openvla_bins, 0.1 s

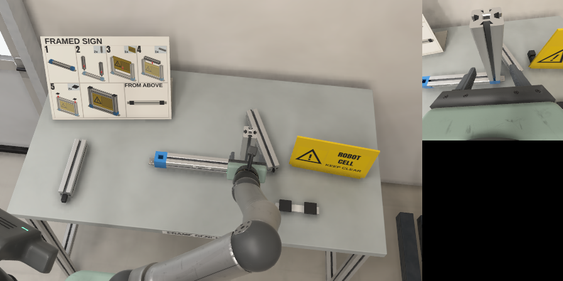R 110 53 1541, 7 -38 92, 99 10 -4, 77. Camera 1475, 2 -54 -84

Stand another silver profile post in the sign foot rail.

127 132 121 128 128 128 178
